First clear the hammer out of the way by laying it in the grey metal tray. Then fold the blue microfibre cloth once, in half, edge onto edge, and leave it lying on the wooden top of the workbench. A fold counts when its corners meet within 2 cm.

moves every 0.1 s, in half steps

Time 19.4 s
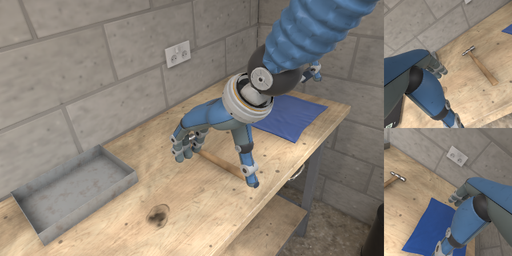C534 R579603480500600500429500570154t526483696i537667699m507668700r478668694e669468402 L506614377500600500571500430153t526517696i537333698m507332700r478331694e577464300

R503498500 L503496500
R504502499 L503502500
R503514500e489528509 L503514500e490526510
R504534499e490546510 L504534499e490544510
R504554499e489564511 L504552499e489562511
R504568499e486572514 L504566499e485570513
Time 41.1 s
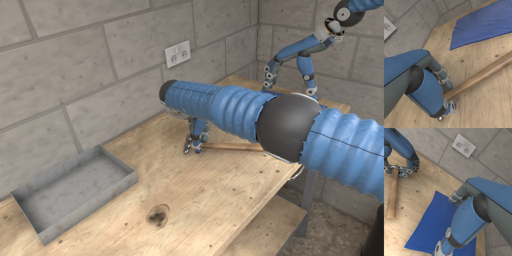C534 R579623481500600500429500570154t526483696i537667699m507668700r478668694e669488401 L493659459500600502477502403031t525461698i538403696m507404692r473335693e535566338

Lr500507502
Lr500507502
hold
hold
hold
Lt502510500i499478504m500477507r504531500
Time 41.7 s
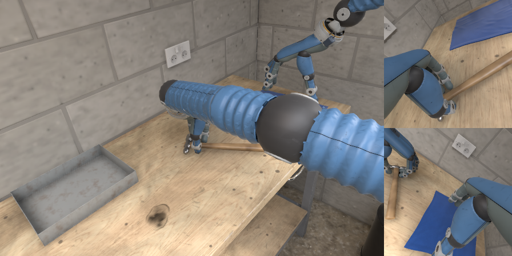C534 R579623481500600500429500570154t526483696i537667699m507668700r478668694e669488401 L493659459500600502477502403031t525461698i538403696m507404692r473343695e535566338

Lt502521500i499469504m500470507r504525500
Lt503533500i499468503m500464506r504511498
Lt502540498i499471500m500477502r501488498
Lt502542497i500474500m500475501r501480498
Lt501541494i500474500m500473500r500480499
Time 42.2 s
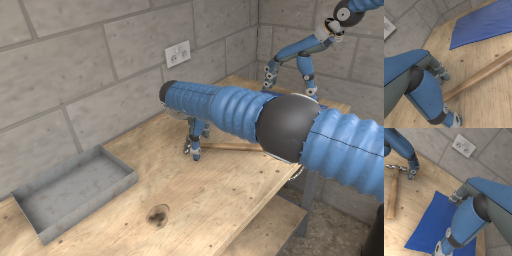C534 R579623481500600500429500570154t526483696i537667699m507668700r478668694e669488401 L493659459500600502477502403109t528498697i537361700m507364700r478358694e535567338

Lt500519497i500482500m500469499r500479500
Lt498501501m500473498r500485500
Lt498491503i500494499m500481497r500491500
Lt499493502i500494498
L504494496t500489503i500505500m500508501r500504500
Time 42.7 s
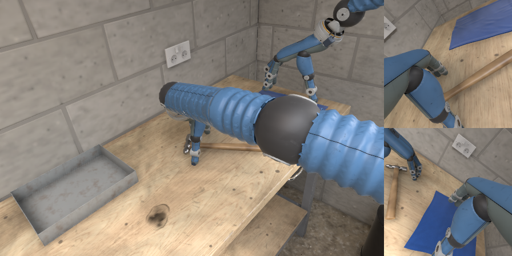C534 R579623481500600500429500570154t526483696i537667699m507668700r478668694e669488401 L493660459500600502477502403153t527520695i537335699m507324698r478332694e535567338

L504492496t500486503i500505501m500513502
Li500505500m500512502
L504494496t500493501i500503500m500506501r500504500
Lt500496500i500504500m500505500r500505500
Lt500497500i500504500m500504500
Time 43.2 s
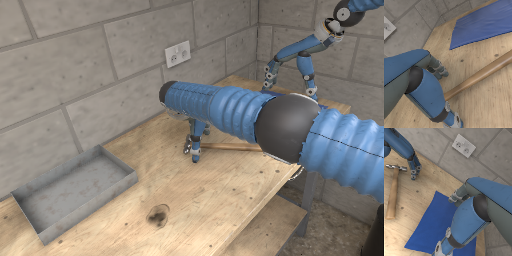C534 R579623481500600500429500570154t526483696i537667699m507668700r478668694e669488401 L493659459500600502477502403139t527505698i537344700m507338700r478339694e535566338

Lt500497500i500503500m500504500r500505500
Lt500496500i500504500m500505500r500505500
Lt500496500i500504500r500505500
Lt500496500m500505500r500505500
Lt500496500i500503500m500505500r500505500
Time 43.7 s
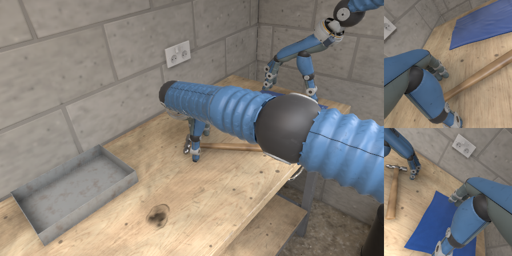C534 R579623480500600500429500570154t526483696i537667699m507668700r478668694e669488401 L493659459500600502477502403128t527501698i537350700m507345700r478347694e535566338

Lt500495500i500503500m500505500r500505500
Lt500495500i500503500m500505500r500505500
Lt500495500i500503500m500505500r500505500
Lt500495500i500503500m500505500r500505500
Lt500495500i500503500m500505500r500505500
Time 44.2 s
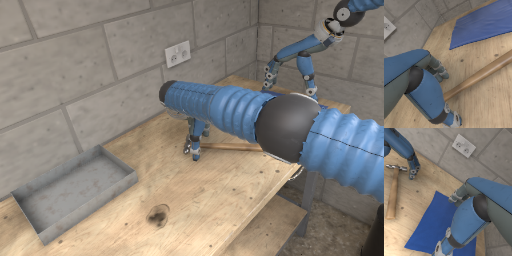C534 R579623480500600500429500570154t526483696i537667699m507668700r478668694e669488401 L493659459500600502477502403118t527497698i537354700m507352700r478354694e535566338

Lt500495500i500503500m500505500r500505500
Lt500494500i500503500m500505500r500505500
Li500504500m500505500r500505500
L506500497t500494500m500505500r500505500
Lt500494500i500504500m500505500r500505500
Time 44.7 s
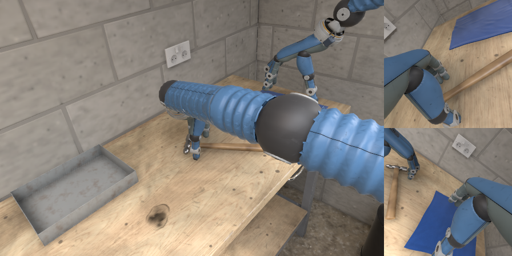C534 R579623480500600500429500570154t526483696i537667699m507668700r478668694e669488401 L493659459500600502477501403106t527492698i537359700m508361700r478363694e535566338

L506502497t500494500i500504500m500505500r500505500
Lt500494500m500505500r500505500
Lt500494501i500504500m499505500r499500500
Lt500494501i500504500m499505500r500499500
Lt500494500i500504500m500505500r500499500
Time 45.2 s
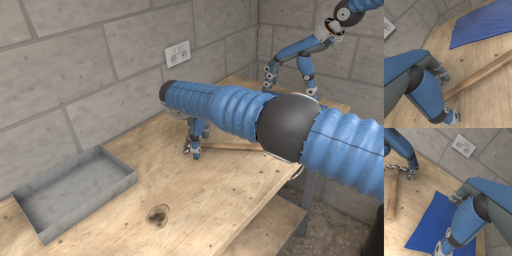C534 R579623480500600500429500570154t526483696i537667699m507668700r478668694e669488401 L493659459500600501477501403096t526489698i536365700m507368700r478366694e535566338

Lt500495500i501504500m500505500
Li501504500m500505500
Lt500494500i500505500m500505500
Li500505500m500505500
Li500505500m500505500
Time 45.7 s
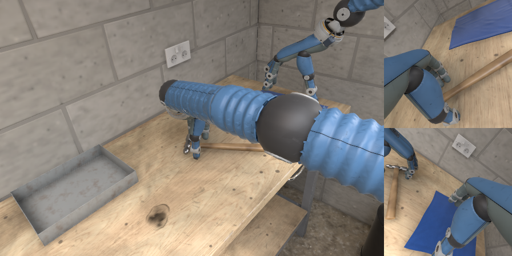C534 R579623480500600500429500570154t526483696i537667699m507668700r478668694e669488401 L493659459500600501477501403086t526487698i537372700m507376700r478365694e536566338

Lt500494500i500505500m500505500
Lt500494500i500505500m500505500
Lt500494500i500506500m500505500
Lt500493500i500506500m500505500
Li500506500m500505500
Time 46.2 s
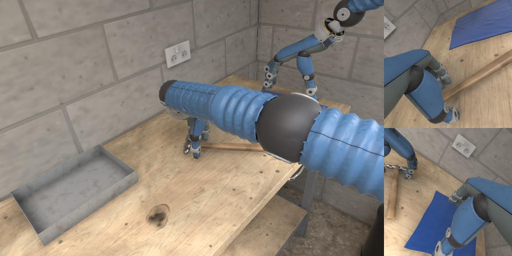C534 R579623480500600500429500570154t526483696i537667699m507668700r478668694e669488401 L493659459500600501477501403076t526484698i537380700m507384700r478365694e535566338

Lt500493500i500506500m500505500
Li500506500m500505500
Lt500493500i500506500m500505500
Li500506500m500505500
Lt501493500i500507500m500505500
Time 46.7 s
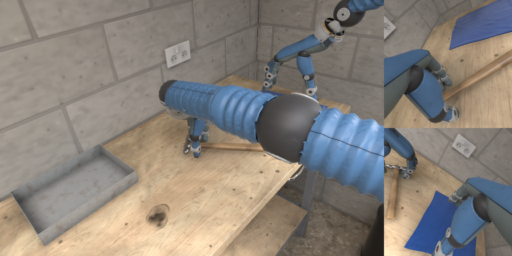C534 R579623480500600500429500570154t526483696i537667699m507668700r478668694e669488401 L493659459500600501477501403063t526480698i537388700m507392700r478365694e535566338

Lt501493500i500507500m500505500
Lt501493500i500507500m500505500
Lt500493500i500507500m500505500
Lt500493500i500507500m500505500
Lt500493500i500507499m500505500
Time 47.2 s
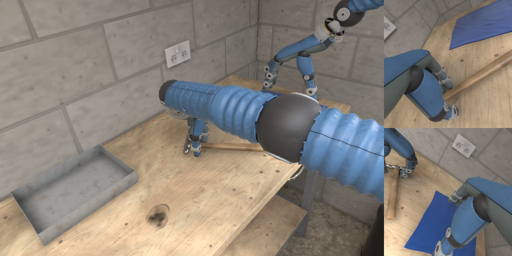C534 R579623480500600500429500570154t526483696i537667699m507668700r478668694e669488401 L493659459500600501477501403051t526476698i537397700m507399700r478365694e535566338

Lt500493500i500507499m500505500
Lt500492500i500507500m500505500
Lt500492500i500500501m500505500
Lt500492500i500499500m500500499
Lt500491499
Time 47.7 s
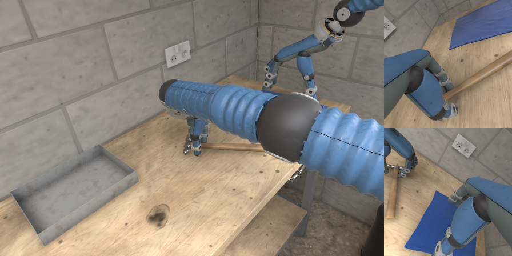C534 R579623481500600500429500570154t526483696i537667699m507668700r478668694e669488401 L493659459500600501477501403040t526471698i537404700m507406700r478365694e536566338

Lt500491499
Lt500491499
Lt501493500
Lt501493500
Lt501493500
Lt500492500
hold
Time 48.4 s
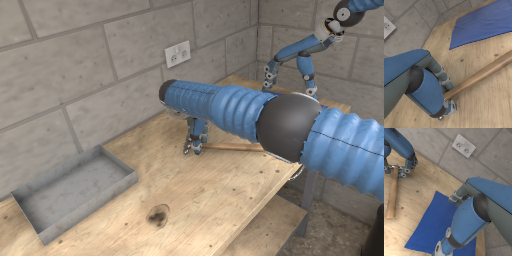C534 R579623480500600500429500570154t526483696i537667699m507668700r478668694e669488401 L493659459500600501477501403033t526462699i537403700m507404699r478365694e536566338

Lt500492499
Lt500492499
Lt500492499
Lm500499501
Lt500494500
hold
Lt501494500
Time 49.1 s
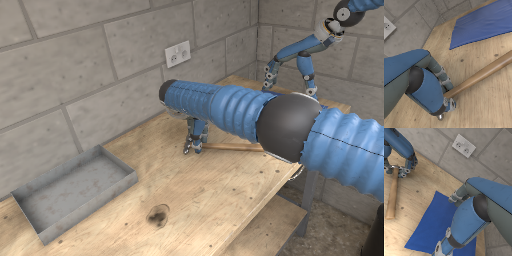C534 R579623480500600500429500570154t526483696i537667699m507668700r478668694e669488401 L493659459500600501477501403027t526456699i537403700m507403700r478365694e535566338

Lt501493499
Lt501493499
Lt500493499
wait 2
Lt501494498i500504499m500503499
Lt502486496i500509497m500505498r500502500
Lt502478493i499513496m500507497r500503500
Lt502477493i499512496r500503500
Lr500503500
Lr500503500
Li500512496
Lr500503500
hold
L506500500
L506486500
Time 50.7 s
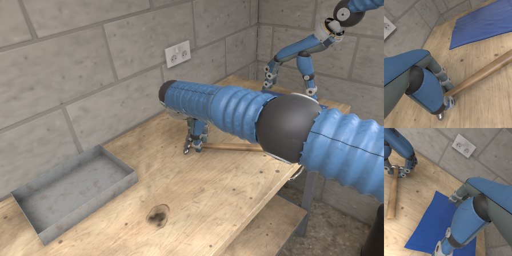C534 R579623480500600500429500570154t526483696i537667699m507668700r478668694e669488401 L493659459500600501477501403018t526450697i537406699m507405699r478367694e535566338

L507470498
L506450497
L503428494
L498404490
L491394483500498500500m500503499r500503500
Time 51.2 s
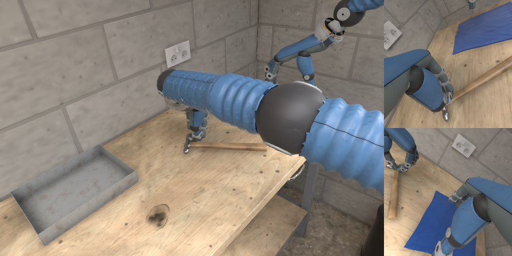C534 R579623480500600500429500570154t526483696i537667699m507668700r478668694e669488401 L493648458500600502477502403000t527433693i537414697m507410697r478369694e535560336

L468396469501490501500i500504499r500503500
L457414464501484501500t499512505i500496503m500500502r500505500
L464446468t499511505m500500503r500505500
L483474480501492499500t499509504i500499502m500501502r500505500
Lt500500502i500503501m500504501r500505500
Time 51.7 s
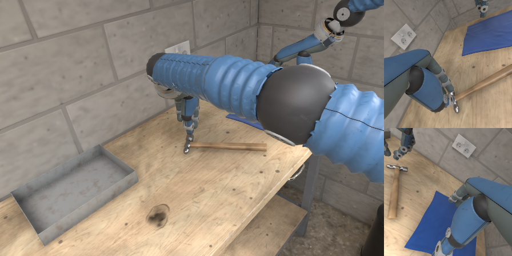C534 R579623480500600500429500570154t526483696i537667699m507668700r478668694e669488401 L486636454500600504484503401006t526444698i537411700m507412699r478376694e534551331

Lt500497500i500505500m500505500r500505500
L504496499t500496500i500505500r500505500
L506496497t500499500i500498500m500495500r500514500
L513504498500504500500t500508500i500484501m500486500r499514501
L523514502499508499500t500517500i500479500m500481500r500508500
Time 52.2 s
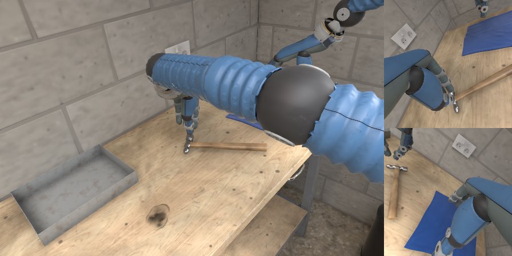C534 R579623480500600500429500570154t526483696i537667699m507668700r478668694e669488401 L486636454500600504483503401013t526445698i537406700m507406699r477392695e534551330

L534528508499514499500t500521500i500477500m500478500r500496499
L544538512496518499500
L548544513496520499500
L548544513496522499500
L548546511496520496500
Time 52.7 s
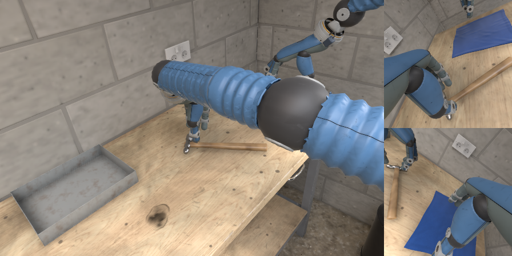C534 R579623481500600500429500570154t526483696i537667699m507668700r478668694e669488401 L493643456501600501473502404049t526463698i537388700m507388700r478387693e535558336

L545546511497518497500
L537542505497514497500
L528538502499510499500
L518534498
L511532497
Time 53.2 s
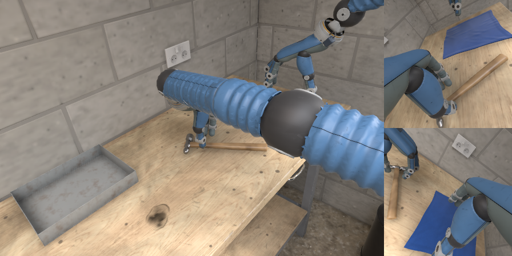C534 R579623481500600500429500570154t526483696i537667699m507668700r478668694e669488401 L499653458503600499463501407049t526463698i537388700m507387700r478387693e538566342

L508532497
L506530494
L506528494
L507528493
L506518494
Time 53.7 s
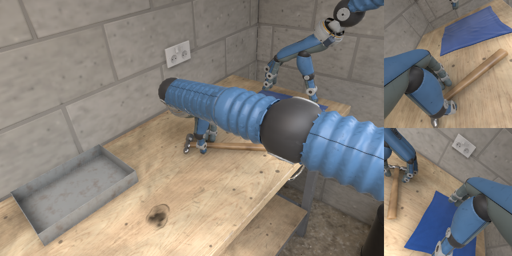C534 R579623481500600500429500570154t526483696i537667699m507668700r478668694e669488401 L499659458503600499463501407049t526463698i537388700m507387700r478387693e538571343

hold
hold
hold
Lt500494500i500507500m500505500r500504500
hold
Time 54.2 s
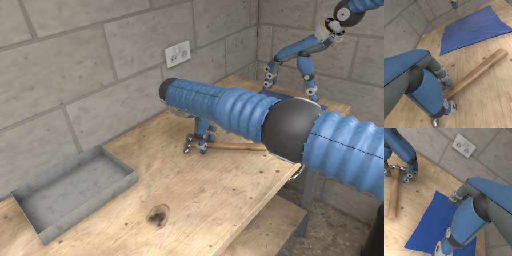C534 R579623481500600500429500570154t526483696i537667699m507668700r478668694e669488401 L499659458503600499463500407048t526463698i537389700m507388700r478387693e539571343

Li500507500m500505500r500504500
Lt500494500i500507500m500505500r500504500
Lt500494500i500507500m500505500r500504500
Lt500493499i500507499m500505500r500504500
Lt500492499i500507499m500505500r500504500
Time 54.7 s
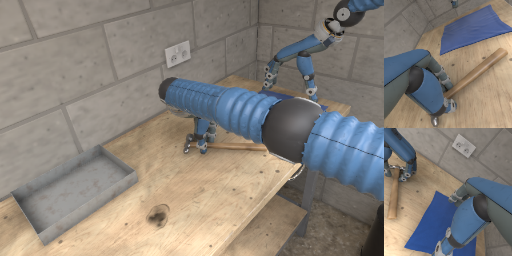C534 R579623480500600500429500570154t526483696i537667699m507668700r478668694e669488401 L499659458503600498463500407033t527459699i537401700m507398700r478395693e539571344

Lt500492499i500502500m500505500r500504500
Lm500505500r500504500
Lt500493500m500505500r500504500
Lt500493500m500505500r500504500
Lt500492500m500505500r500504500
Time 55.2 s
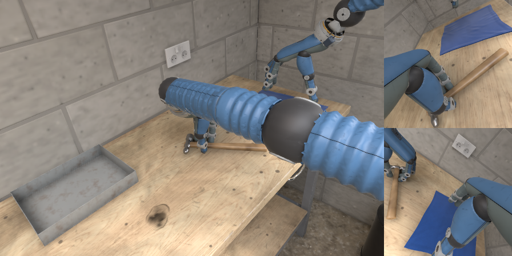C534 R579623480500600500429500570154t526483696i537667699m507668700r478668694e669488401 L499659458503600498463500407024t527454699i537402700m507406700r478401693e539571344

Lt500491499m500505500r500504500
Lt500490499m500505500r500504500
Lt500494499m500500499r500504500
Lt500488496i500507498m500502498r500507500
Lt501476493i500513496m501506497
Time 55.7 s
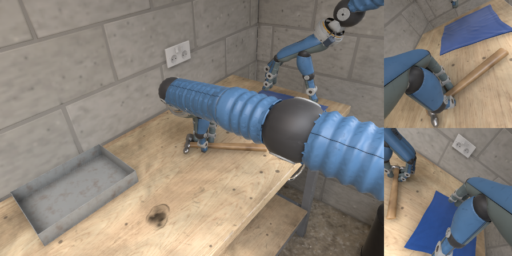C534 R579623480500600500429500570154t526483696i537667699m507668700r478668694e669488401 L499659458503600498463500407019t527450699i537403700m507408699r478409693e539571344

Lt503466488i500518493m501510496
Li499518494
Lt503467489
hold
Li500517494
L508506497
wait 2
L508500497
L508496497
L508492497
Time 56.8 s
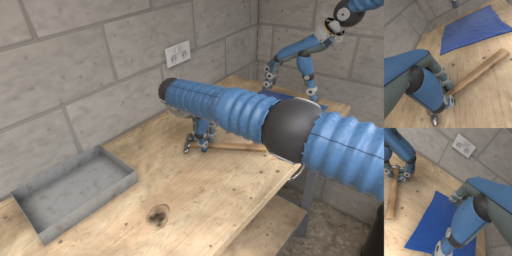C534 R579623480500600500429500570154t526483696i537667699m507668700r478668694e669488401 L499659458503600499463500407016t527449698i537404700m507409699r478411693e539571343

L508488497
L510484496
hold
L508484494
hold
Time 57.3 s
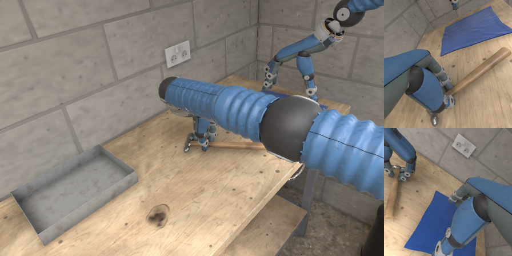C534 R579623481500600500429500570154t526483696i537667699m507668700r478668694e669488401 L499658458503600499463501407016t527448698i537404700m507408700r478411693e538570342

Lm500511495r501504499
hold
hold
L506490494
L506486494
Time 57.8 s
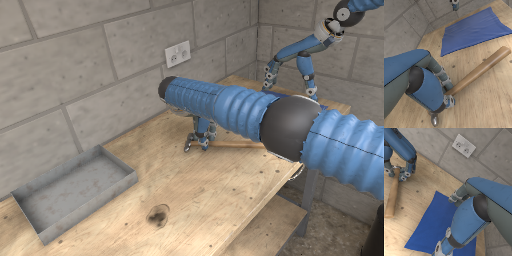C534 R579623481500600500429500570154t526483696i537667699m507668700r478668694e669488401 L499657458504600499463501407016t527448698i537404700m506408700r478413693e538570342

L506484494
L506482494
L506482494
L506482494r499500500
L506484494
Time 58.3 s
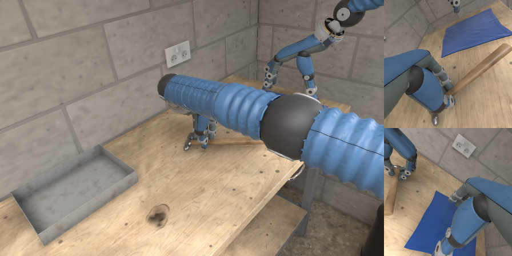C534 R579623481500600500429500570154t526483696i537667699m507668700r478668694e669488401 L499655458504600499463501407016t527448698i537404700m506407700r478414693e538569342

hold
hold
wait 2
L506490494
L506484494
L506480494
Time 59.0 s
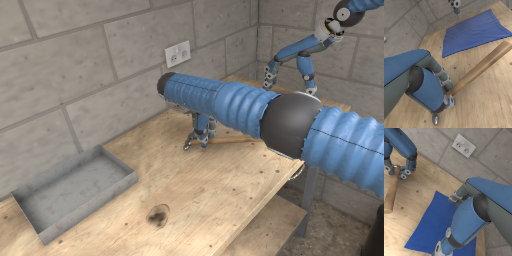C534 R579623481500600500429500570154t526483696i537667699m507668700r478668694e669488401 L499654458504600499463501407016t527448698i537404700m506407700r478414693e538568342

L508476494
L508476494
L508478494
L506482494
L506490494499502501500
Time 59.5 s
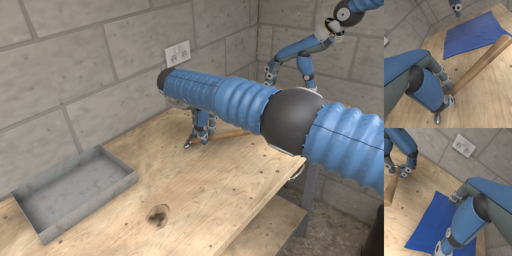C534 R579623480500600500429500570154t526483696i537667699m507668700r478668694e669488401 L499651458503600500463501407014t527447698i537404700m507409699r478414693e538566342

hold
hold
hold
L507494493
hold
hold
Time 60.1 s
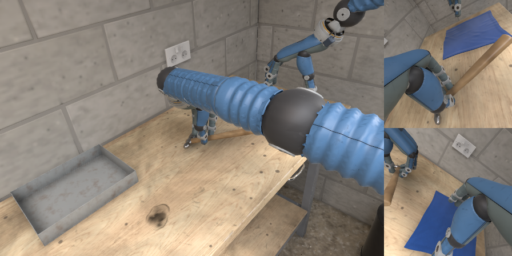C534 R579623481500600500429500570154t526483696i537667699m507668700r478668694e669488401 L499651458503600499462500407014t527447698i537404700m507410699r478414693e539566343

L507498490501496501500
L505504486501492501500
L504506482500488503500
L504508479500488503500
L503508480500488503500t503474491i499519493m501510495r501503499
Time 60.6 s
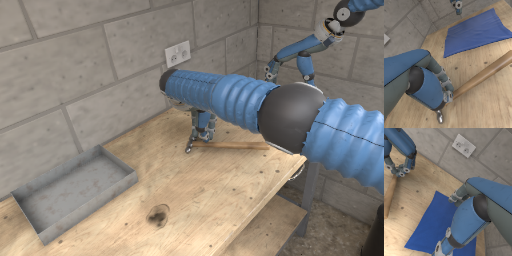C534 R579623480500600500429500570154t526483696i537667699m507668700r478668694e669488401 L499652457502600499467500406000t528430693i537412697m507416696r478414693e536561338

L504516479501488501500t502486495i499511497m500502500
L503514480501488501500
L503510483501490501500t499509505i500498503m500498504r500499501
L504504487t499508504i500499502m500499503
Lt499505503i500501501
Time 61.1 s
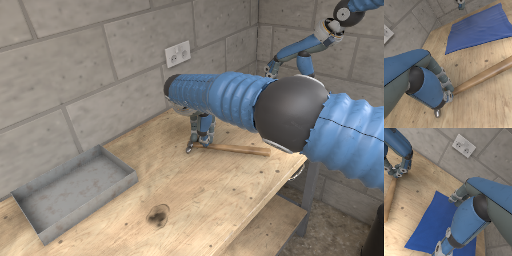C534 R579623480500600500429500570154t526483696i537667699m507668700r478668694e669488401 L499654454500600501475501403000t526436697i537412699m507416699r478416693e533556332

R503498500 Lt500499501i500504500
L504508496t501496499i500503499m500501500
L503498497500500500500t502485495i500510496m500505498
Lt503474490i500516494m501508497
Lt503474489i499517493m501507496
